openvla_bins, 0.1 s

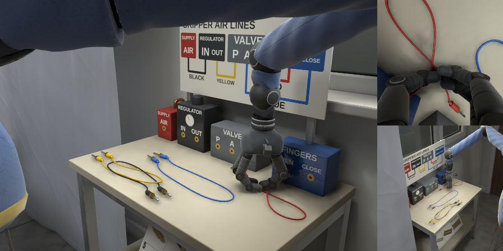R 194 174 947, 1 95 31, -100 -2 8, 0, tips 0 -10 157, 15 4 159, -15 12 157. Camera 447, -1 -96 -29

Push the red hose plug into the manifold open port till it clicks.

127 127 127 128 128 128 0 128 128 128 128 128 128 128 128 128
